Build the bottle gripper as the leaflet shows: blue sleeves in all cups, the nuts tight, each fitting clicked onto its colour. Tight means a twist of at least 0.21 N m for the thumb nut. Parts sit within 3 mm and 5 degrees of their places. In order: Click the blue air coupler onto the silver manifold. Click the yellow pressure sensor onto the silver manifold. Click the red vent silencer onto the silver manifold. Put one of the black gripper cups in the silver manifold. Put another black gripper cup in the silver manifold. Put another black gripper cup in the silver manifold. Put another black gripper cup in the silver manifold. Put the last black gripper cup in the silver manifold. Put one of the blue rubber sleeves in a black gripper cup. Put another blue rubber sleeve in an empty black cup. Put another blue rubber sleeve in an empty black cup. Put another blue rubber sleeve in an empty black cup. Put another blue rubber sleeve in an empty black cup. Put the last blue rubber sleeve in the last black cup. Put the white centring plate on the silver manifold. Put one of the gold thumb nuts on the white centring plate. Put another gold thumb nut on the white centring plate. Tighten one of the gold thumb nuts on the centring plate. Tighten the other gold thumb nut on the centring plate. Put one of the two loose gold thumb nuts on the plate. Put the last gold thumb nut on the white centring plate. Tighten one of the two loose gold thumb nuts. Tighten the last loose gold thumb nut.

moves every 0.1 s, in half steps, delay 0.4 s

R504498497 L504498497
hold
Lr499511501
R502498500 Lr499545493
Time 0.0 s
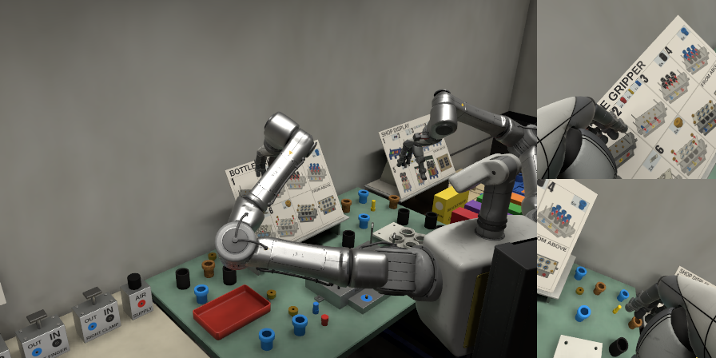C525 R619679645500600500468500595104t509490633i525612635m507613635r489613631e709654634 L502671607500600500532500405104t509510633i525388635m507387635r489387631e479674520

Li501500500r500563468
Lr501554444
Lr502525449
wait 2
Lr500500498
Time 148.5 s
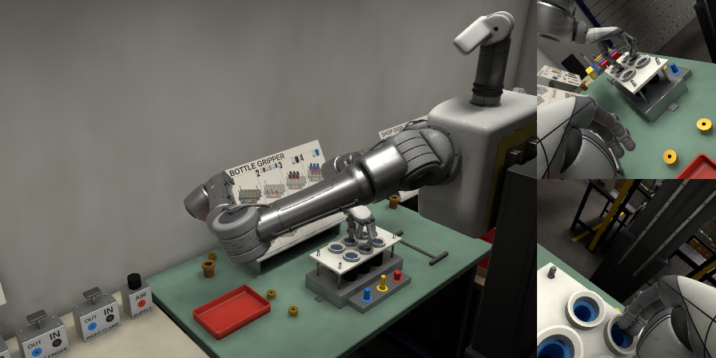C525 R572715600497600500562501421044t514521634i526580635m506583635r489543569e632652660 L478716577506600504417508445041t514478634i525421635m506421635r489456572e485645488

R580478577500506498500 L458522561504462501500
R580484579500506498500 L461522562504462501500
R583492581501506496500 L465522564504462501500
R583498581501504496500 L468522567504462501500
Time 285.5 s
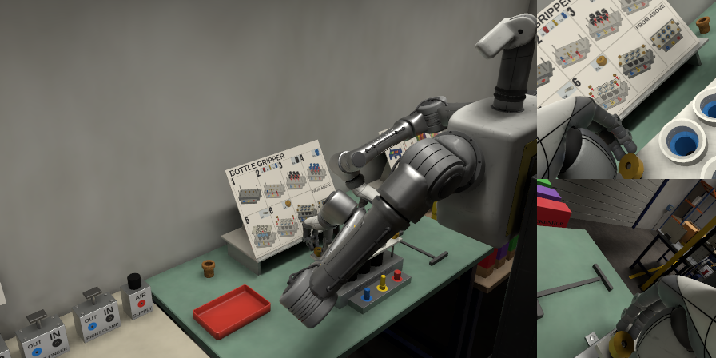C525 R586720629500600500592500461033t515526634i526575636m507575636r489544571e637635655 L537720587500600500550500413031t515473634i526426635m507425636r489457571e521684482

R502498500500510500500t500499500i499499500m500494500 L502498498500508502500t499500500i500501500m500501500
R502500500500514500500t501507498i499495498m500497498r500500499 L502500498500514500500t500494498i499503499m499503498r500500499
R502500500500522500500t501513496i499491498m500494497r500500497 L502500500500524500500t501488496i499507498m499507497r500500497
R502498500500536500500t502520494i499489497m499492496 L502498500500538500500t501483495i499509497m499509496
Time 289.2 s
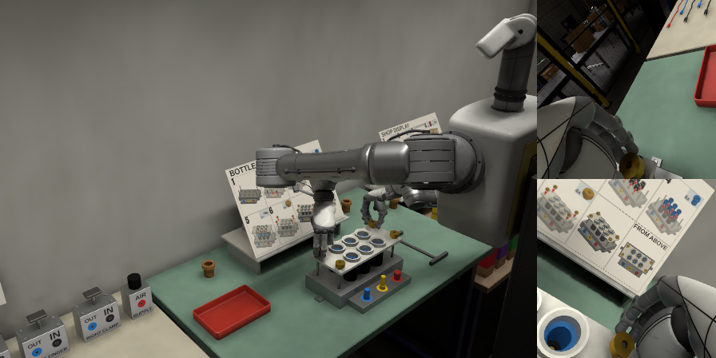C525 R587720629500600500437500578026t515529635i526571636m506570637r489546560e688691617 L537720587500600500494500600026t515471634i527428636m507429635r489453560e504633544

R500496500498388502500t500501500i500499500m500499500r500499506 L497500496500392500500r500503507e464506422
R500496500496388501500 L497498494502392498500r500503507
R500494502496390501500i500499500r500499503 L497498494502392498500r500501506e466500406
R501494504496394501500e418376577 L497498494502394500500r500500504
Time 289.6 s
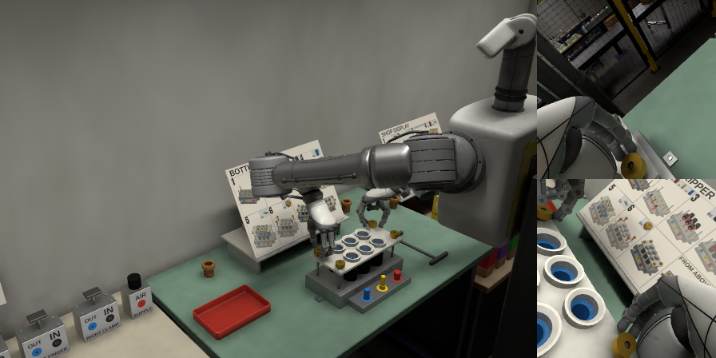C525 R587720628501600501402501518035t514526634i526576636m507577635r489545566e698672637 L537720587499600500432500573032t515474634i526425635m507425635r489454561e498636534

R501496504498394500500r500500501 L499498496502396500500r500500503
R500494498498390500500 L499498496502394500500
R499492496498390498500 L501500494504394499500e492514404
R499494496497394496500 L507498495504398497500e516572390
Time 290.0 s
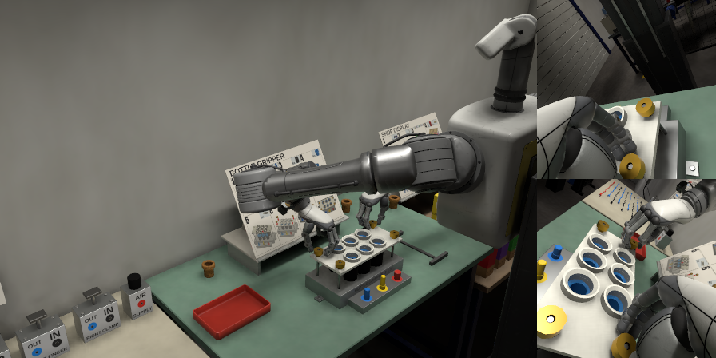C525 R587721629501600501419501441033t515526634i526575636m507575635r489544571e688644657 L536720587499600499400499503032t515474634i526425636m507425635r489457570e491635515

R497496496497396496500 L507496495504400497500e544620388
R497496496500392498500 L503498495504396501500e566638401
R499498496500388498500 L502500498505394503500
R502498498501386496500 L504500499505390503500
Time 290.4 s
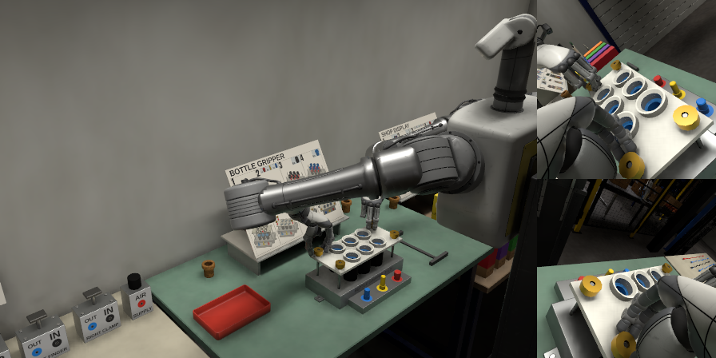C525 R587720629499600501485501401033t515526634i526575636m507575635r489544571e668638661 L537720587500600498426498432033t515474634i526425636m507425635r489457571e490640495

R502498498504390497500 L504498499503392504500
R500498500502400498500 L504498499501400504500
R500498500502418498500e441490483 L504498499501420504500
R502498500504452497500 L504498499501456504500
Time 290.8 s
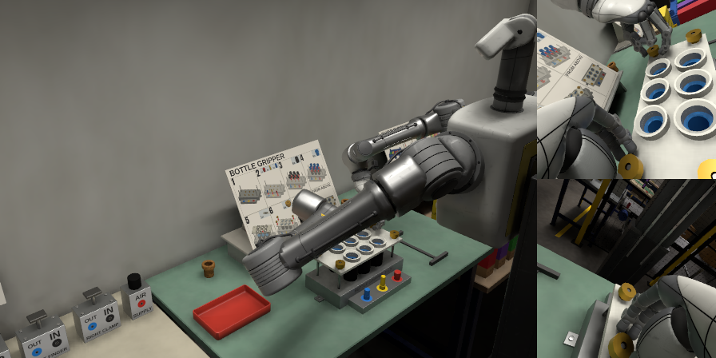C525 R587720629499600499562500421033t515526634i526575636m507575635r489544571e648638658 L537720587501600499495499400033t515474634i526425636m507425635r489457571e506669479

L504498499501484504500
hold
R500498498500500500500
hold
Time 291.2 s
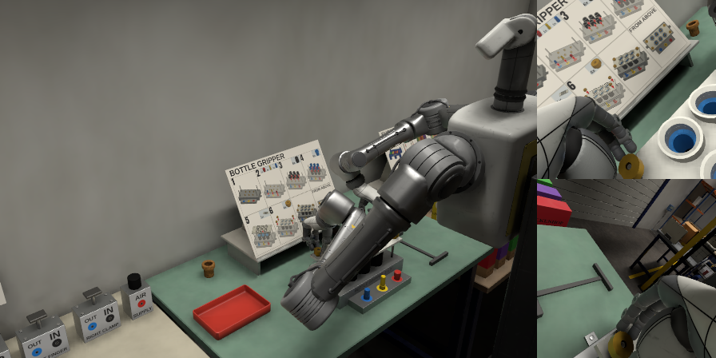C525 R586720629500600500595500468033t515526634i526575636m507575635r489544571e637636655 L537720587501600500549500413033t515474634i526425636m507425635r489457571e523686481

hold
R504500499500502500500t500503500i500496500m500498500 L502498500500502500500t500499501i500504500m500502500
Rt501506500i500493500m500494500 L500500500500504500500t501496501i500507500m500506500
R504498499500504500500t501509500i500493500m500491500 L500500500500504500500t501492500i500507499m500509500
R502498498500506500500t500502500i500494500m500495500 L502498500500504500500i499507500m500505500
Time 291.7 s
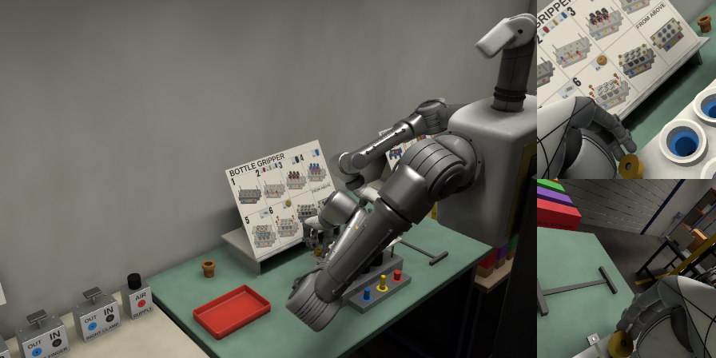C525 R586720629500600500595500469033t515526634i526575636m507575635r489544571e636636655 L537720587500600500551500414033t515474634i526425636m507425635r489457571e524686482

R502498498500508500500t500499499i500499499 L502498500500508500500t500498500i499502500m500500499
R502498498500514500500t501508498i499494499m500498499r500500499 L502498498500514500500t501492498i499504499m500502498r500500499
R502500500500524500500t502515496i498492497m500495497r500500497 L502498498500522500500t501485496i499506498m500506498r500500497
R502500500500536500500t502520495i498489497m500493497 L502498500500534500500t501484495i499508497m500507498
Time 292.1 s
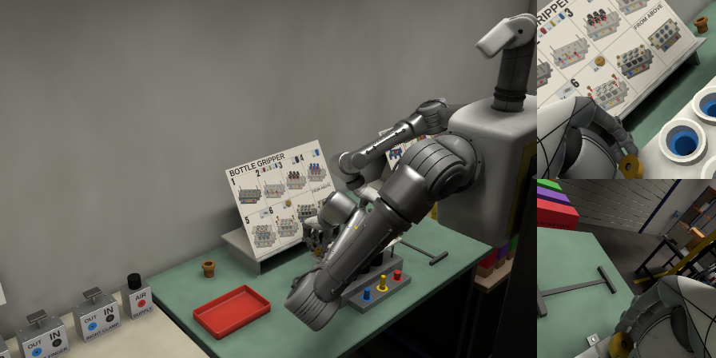C525 R586720629500600500594500466024t515530635i526570636m507569636r489544571e637636655 L537720587500600500548500412024t515471635i526431636m507431636r489457571e523686481

R502498498500562500500t501514497i499492498m500495498r500500497 L502498500500560500500t501487496i499507498m500506498r500500497
R502498500500588502500t501514497r500500497 L502498500500586500500t501485496i499507498r500500497e410404495
R504498499500600502500t501514496r500500497e571506518 L504498499502596498500t501483496i499507498m499506498r500500497
R504498499500602500500t502516495i498491497m499495498r500501497 L504496499502596498500t501482495i499508498m499507498r500500497
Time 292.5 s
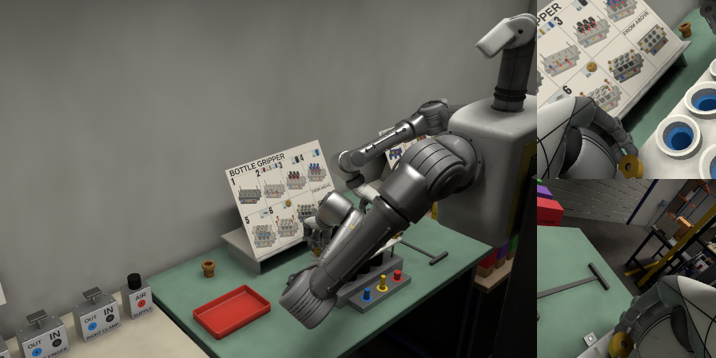C525 R586720629500600500587500450022t515530634i526569636m507568635r489544569e639637656 L537720587500600500533500405022t515469634i526431636m507431635r489457569e518681479

R504498499498602500500t502518495m499494498r500501497 L502496500500596498500t501482495i499507498m500506498r500499497
R506498499498600502500t502519495i498490497r500501497e595504510 L502498500500596498500t501482495r500499497
R506498499499600504500t502519495i498491497r500501497 L500498500500596498500t501482495r500499497e457400593
R506498497500602502500t502519494 L500496500498596498500t501482495r500499498
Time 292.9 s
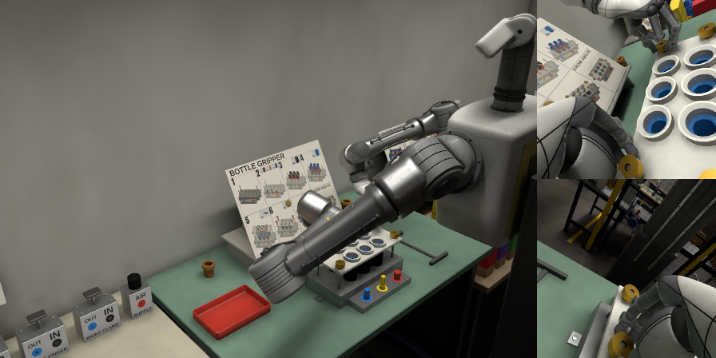C525 R586720629501600501534501406022t515530634i527569636m507568635r489544565e654638659 L537720587499600500467499406021t515470634i526432635m506432635r489457565e500659481

R506498497500602502500t502519494r500501498 L502496500498598498500t501483495
R506500497500602502500t502519494 L504496499498598498500t501483495i498508497m500507497r500498499
R505498495501602504500t502518495i498490497r500501499 L504496499498598498500t501483495
R503498493501600504500t502518495 L504498499498600498500t501483495
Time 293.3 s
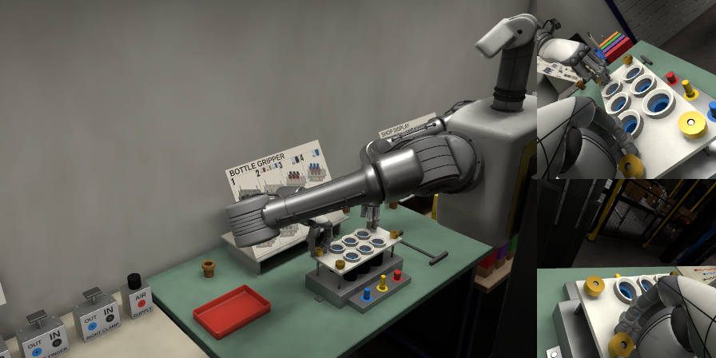C525 R586720629502600501460501408021t515530634i526568636m506567635r489545562e674638660 L536720587499600500413499450021t515469634i526432635m507431635r489455561e490638499

R503498493501600504500t502518495e570620427 L504496499498600500500t500483495
R503498493501602504500t502518495 L504496499498598502500t500483495i499508498
R501498494503604504500t502518495m500493497 L504496499498598502500t500483495e536494592
R501498494504604501500t502518495 L504496499498598500500t500483495
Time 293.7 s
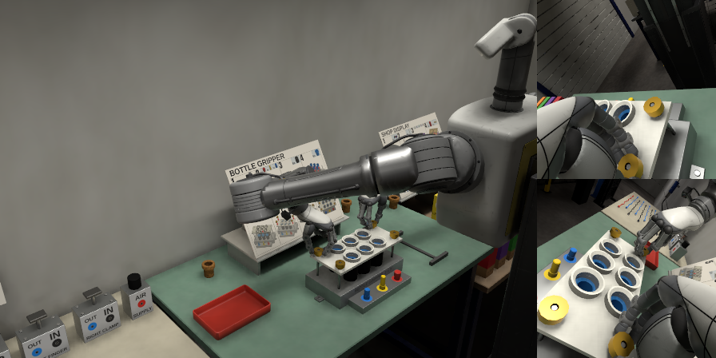C525 R586720629502600500408502460021t515531634i527568636m506568635r489546560e692647655 L536720587500600501402500520021t515469634i526432635m507431635r489453560e493638517

R501498496504604499500t502518495 L504498499498598502500t500483495
R499498496504602499500t502518495 L504498499498596502500t500483495e532490564
R502498498504596499500t501517495i497492497m500490496 L504496499498590502500t500483495
R502498498504582497500t501518495e425562430 L504496499500578502500t500483495
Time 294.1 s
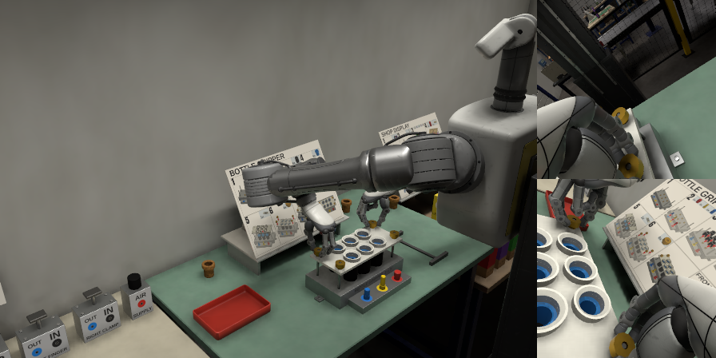C525 R587720629500600499406501534022t515531634i527568636m507569635r489547560e698674635 L536720587501600501440500580021t515469634i526432635m507431635r489453560e499637534

R504498499504550497500t501518495 L506498499500548502500t500483495
R506498499504520497500t501517495i498493498m499488496 Lt500483495
Rt501517495 L506496499t500483495
Rt501516495i499494498 Lt500483495
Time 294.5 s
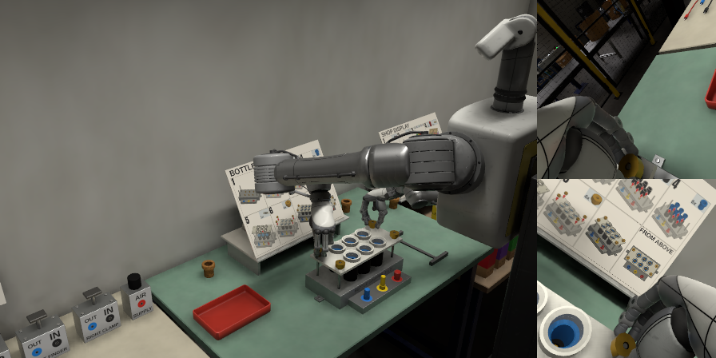C525 R586720628499600498448501586021t515532634i526567635m508571636r489547560e685692616 L536720587501600500501500600021t515469634i526432635m507431635r489453560e503635544

Rt501512497i499496499m499490497 Lt500487496i499506498m499505498
R508498501502500498500t500504499i499499500m500497499 Lt500496499i500502499m500502499
R508498501500496498500t500499500i499500500m500501500 L504498499500498500500t500501500i500499500m500499500
R508498501500492498500i499501500 L504498501500492500500
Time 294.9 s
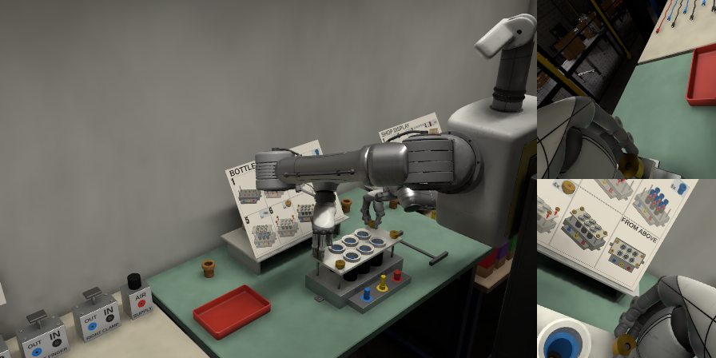C525 R586720628499600500455500590021t516532634i526566635m508572636r489547560e683694614 L536720587500600500508500600021t515469634i526432635m507431635r489453560e504634545

R506500501502488500500t500499500 L504496501500488500500t500501500i500499500m500499500
R506500501502478500500t500499500i499500500m500500499 L504498499500480500500i500499500m500499500
R506498499500462500500t500497500i500501499m500503500 L502498500500468500500t500503500i499498500m500497500
R504498499500434500500t499495500i500503499m500504500e552444565 L502498500500444500500i499497500m500497500
R502498500500408500500t499496500m500503500 L502498498500422500500
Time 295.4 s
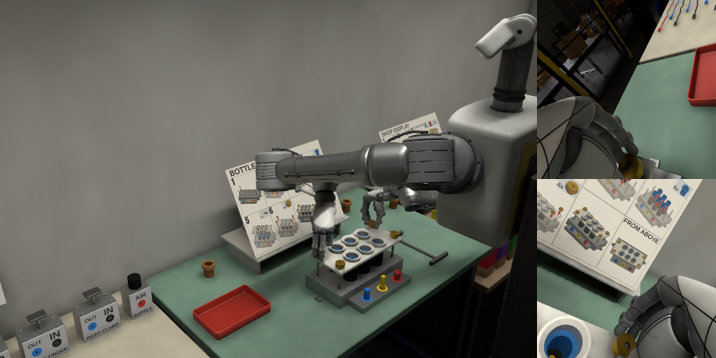C525 R586720628500600499452500588025t515531634i527569636m508574636r489547560e684693616 L536720587500600500504500600025t515471634i527430636m507429635r489453560e504635544

R502498500500396500500t500499500m500501500 L500500498500412500500e477508457
R502496500498392502500i500502500m500499500r500499503 L497500496500410500500i500499500r500502505
R500496498498392502500m499499500r500498506 L497498496500408498500r500503507
R500496498498394500500m499498499r500497507 L497498494502408498500m500499500r500503507
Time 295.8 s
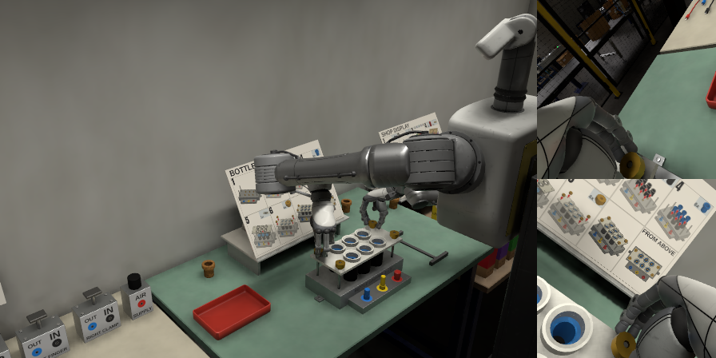C525 R587720629500600500423500564031t515527634i526572635m508577636r489547560e694682628 L537720587500600500472500596030t515473634i526426636m507426635r489453560e502636540

R500494498498396500500r500498507 L497498494502410500500r500501506e473504425
R500494502498398500500i499501501r500499505 L499498494502412498500
R501496504498400500500e407398556 L499498496502414498500
R500494502498400500500r500500502 L499498496502414500500r500500501
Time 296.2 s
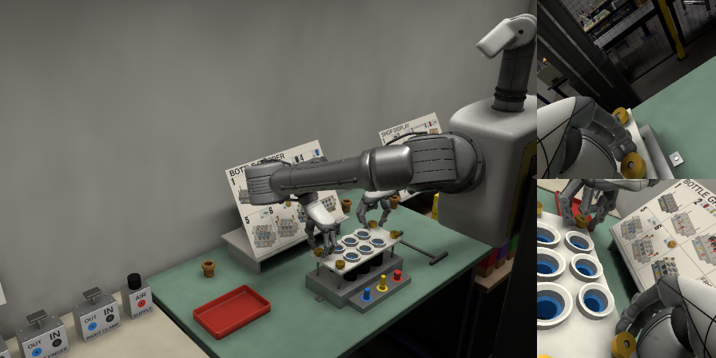C525 R587721628501600501400501490032t515527634i526574635m507576636r489545564e696657649 L537720588499600499418500558032t515473634i526425636m507426635r489456566e496638526

R499492496496404501500 L501498496502418500500r500500501e485496427
R499492496496412499500 L501498496504426499500
R499494496498440498500 L503498495504452499500
R499496496500474498500 L503498495502480498500
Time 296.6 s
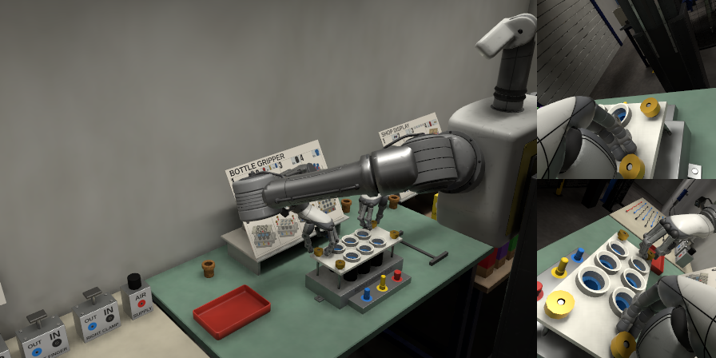C525 R587721629500600502433501426032t515527634i525575636m507575635r489543570e679636661 L536720587499600499400499496032t515473634i526425636m507425635r489456571e491638510

L504500497502496500500
hold
hold
Rt500501500i500498499 L502498500t500499500i500502500
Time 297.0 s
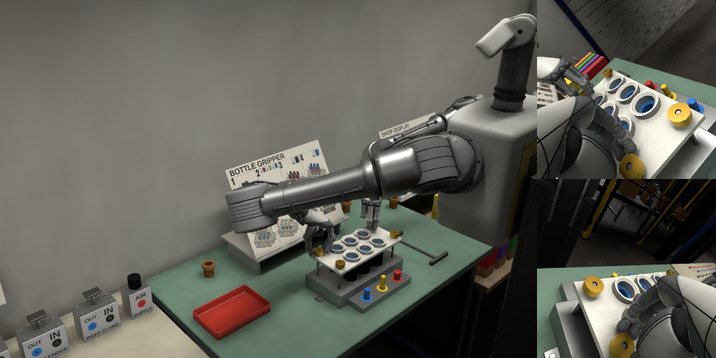C525 R586720629499600500479500402032t515527634i525575636m507575635r489543571e668635661 L536720587500600500411500454032t515474634i526425636m507425635r489456571e490638500

R502500498500502500500t501504500i500494499m500496500 L502498500500502500500t501496500i500505500m500504500
R502500498500504500500t501508500i500491500m500492500 Lt501492500i500509500m500507500
R502498498500506500500t501504500i500491500m500490500 L502498498500502500500t502490500i500506500m500510500
R502498498500508500500t500504499i500501500m500501500 L504498497500504500500t500501500i500506500m500505500
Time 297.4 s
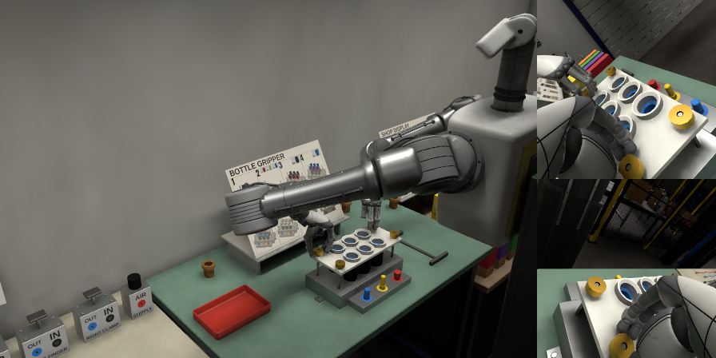C525 R587720629500600500480500402032t515527634i525575636m507575635r489543571e667635662 L537720587500600500412500453032t515473634i526425636m507425635r489456571e490638500

R502500498500514500500t501511497i499500499m500501499r500501497 L504498497500508500500t500496499i499504499m500500499
R502500498500524500500t502518495i499497498m499498497r500500497 L502498498500514500500t501489497i499506498m500503498r500500498
R503498495500534500500t501516495i499494497m499495497r500500497 L502498498500518500500t502481495i498508497m499505497r500500497
R503498495500552502500t501517496i499491498m500493498r500500497 L502498500500528500500t502480494i498510497m499507497r500500497
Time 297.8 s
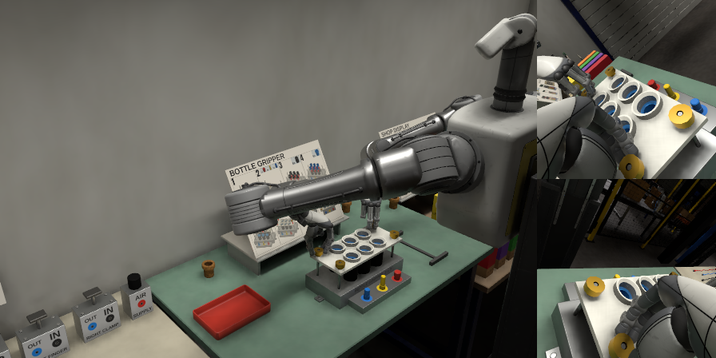C525 R586720629500600500477500403024t515528635i526568636m507568636r489543571e668635662 L536720587500600500411500454023t515470635i526431636m507431636r489456571e490638500

R503498495500570502500t501517496m500494499r500500497 L504498499500536500500t502481495r500500497
R505498495500578500500t501517495m500497499r500500497 L504498499500540500500t502482495m500507498r500500497
R503498495500578502500t501518495r500501497 L504498499500540500500t501482495r500500497
R501498496501572504500t501517495i498494498m500495498r500501497 L502498500500538500500t501481495r500500497
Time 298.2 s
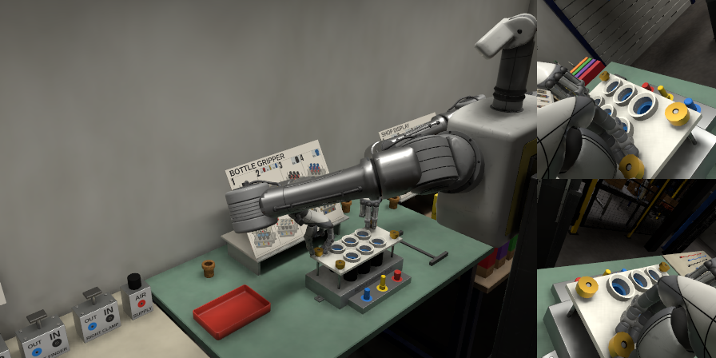C525 R586720629501600500457500410022t515531634i526570635m506569633r489544568e675635661 L536720587500600500406500465022t515470634i526432636m507431635r489456569e490638504

R499498496501562504500t501517495m500493498r500501497 L502498500500532500500t501481495r500499497e506494540
R498498500500540502500t501517495r500501497 L504498499500520500500t501481495r500499497
R498498500500516502500t501517495 Lt501481495r500499497
Rt501517495r500501498 Lt501481495r500499498
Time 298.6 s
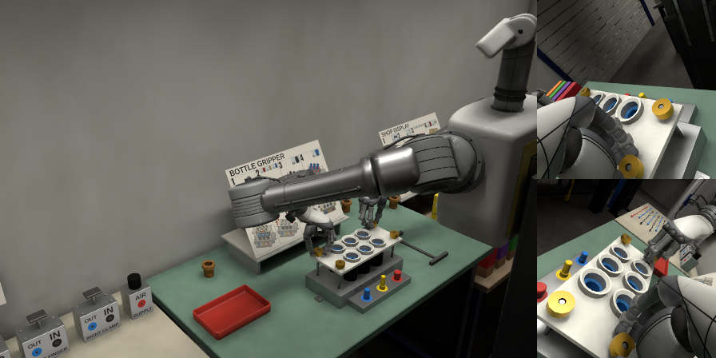C525 R587720629501600500416501446022t515531634i526568635m507570634r489544564e689641658 L537720587500600500400500493021t515470634i526432636m506432635r489456565e491638511

Rt501517495r500501499 Lt501481495r500499498
R500498498t501513497i499496499m500495498 L502498500t501486496i499507498m500504498r500499499
R500498498500498500500t500504499i500499499m500498499 L502498500500498500500t500495499i500502499m500501499r500500501
R500498498500496500500t500499500i500501500m500501500r500499501 Lt500501500i500499500m500499500r500501501
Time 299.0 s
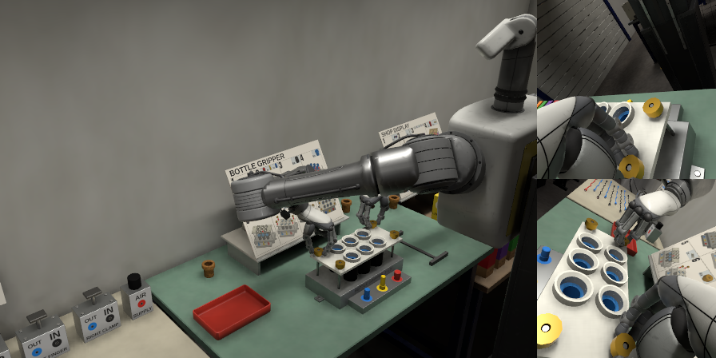C525 R587720629501600499406500467022t515531634i525568635m507570635r489546561e693647655 L537720587500600500400500505021t515470635i526433636m506432635r489455562e491637514

R502498500500492500500 L502498500500494500500
R502498500500486500500i500501500m500501500 L502498500500490500500t500501500i499499500m500499500
R502500498502476500500t500499500i500501500m500501500 L500498498500484500500m500499500
R500498498502464500500t500497500i500503500m500503500 L500498498500476500500t500503500i500497500m500497500
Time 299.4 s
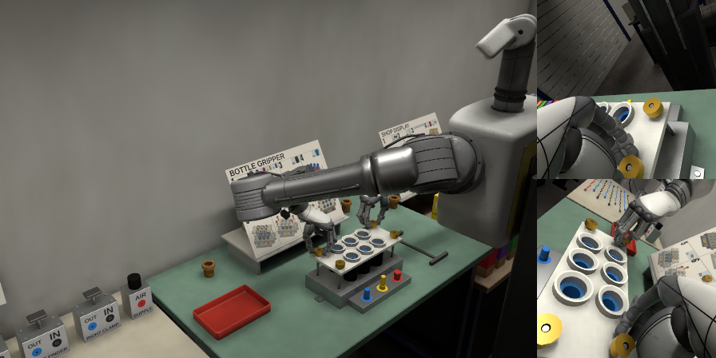C525 R587720629500600499406500466023t515530634i526569635m507570635r489546560e693646655 L537720587500600500400500505023t515471635i526432636m506432635r489454561e491637514

R500500498500442500500i500503500m500503500 L500500498500460500500t499504499i500493499m500495500r500501503
R500500500500422500500t500498500e417440528 L501500496500448500500r500501506
R500496500500408498500i500502500r500499504 L499500496500438502500t500500499i500497500r500501506
R499494496498398498500r500499506 L499500496500432502500t500498500r500500506
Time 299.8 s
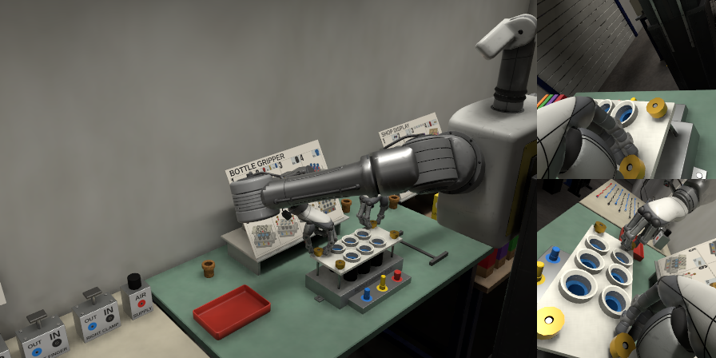C525 R587720629500600500412500453027t515529634i526570635m507572635r489545561e688640658 L537720587500600500400500495026t515473635i525430636m506430635r489455561e491637511

R499492494498394498500r500499506 L501498496502430500500r500500504
R499494494500394498500r500499505 L503498495504430499500r500500503
R499498496500392498500r500499504 L505498495504430499500m500499500
R499498496499392496500e390502482 L505498495502432500500
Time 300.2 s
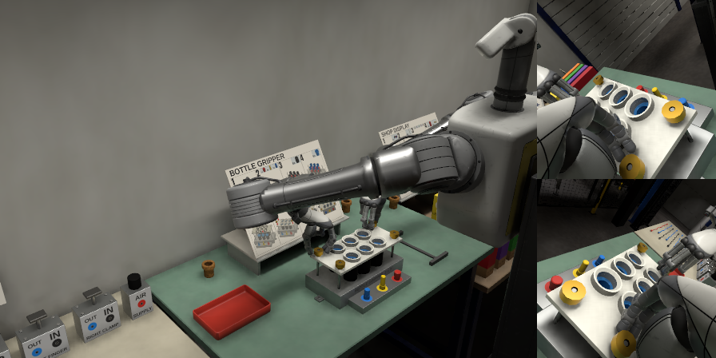C525 R587721630500600501453501411032t515526634i526574635m507575635r489545563e671632662 L536720587499600499410499456034t514476634i526424635m506426635r489456567e489637500

R499498496501394496500r500500502 L504500497502430502500
R500498498504394497500 L502500498502430502500
R502498498502400498500i500501500e422492477 L502498498502434502500
R504498497502410498500 L502498500500440502500
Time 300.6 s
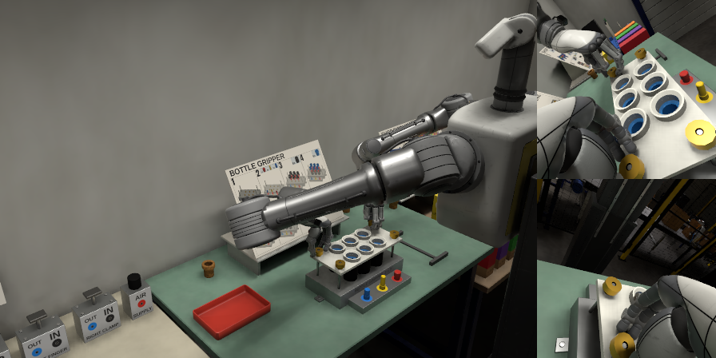C525 R587720629498600499530500405032t515526634i526574635m507575635r489543570e651634660 L537720587500600499443499418033t515474634i526425636m506425635r489456571e493648487

R502498500502440500500 L502500500500458502500
R502498500502474500500
L504500499500496502500
hold
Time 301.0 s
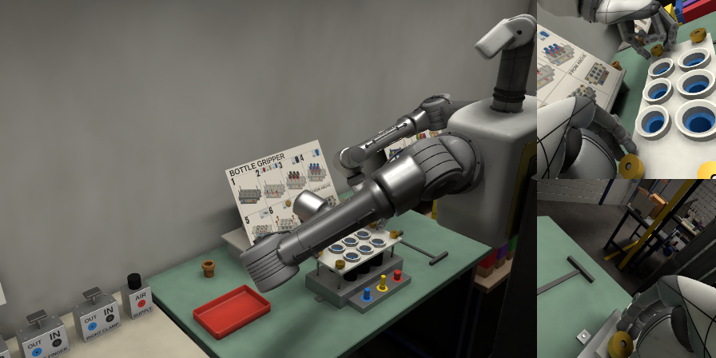C525 R586720629499600499587500451032t515526634i526575635m507575635r489543571e636632656 L536720587501600500489500401033t515474634i526425636m506425635r489456571e503665479

Rt500501500i500501500 L502498500i500502499
Rt501505500i500497500m500497500 L504498501t501496500i500505499m500503500
R508498499502502500500t501508500i500494500m500493500 L505498503500502502500t501493500i500509500m500507500
R508500499500504500500t502510500i500490500m500490500 L505498503t502490500i500510500m500510500
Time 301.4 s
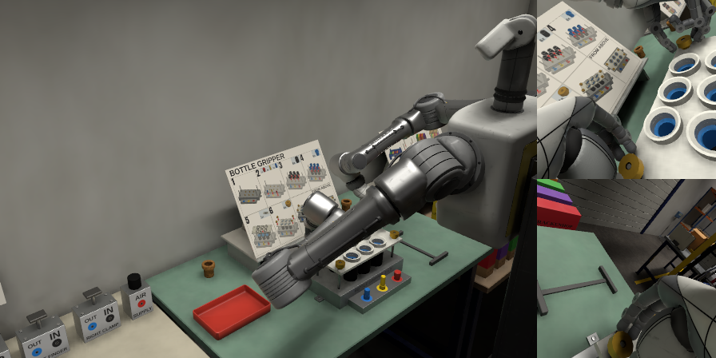C525 R586720629500600500595500469033t515526634i526575635m507575635r489543571e634632655 L537720587501600500502500400033t515474634i526425636m506425635r489456571e506669478

R506500499500504500500t500501499m500493500 L505498503500504500500t500499500i500501500m500502500
R504500499500506500500t501511497i499499499m500499499r500500499 L504498501500506500500t501489497i499501499m500501499r500500499
R504500499500512500500t502524492i498494497m499495496r500500497 L504500499500508500500t502477492i498505497m500505496r500500497
R502500500500522500500t504534487i498490495m499491494 L502498500500514500500t503468488i498511496m500511495
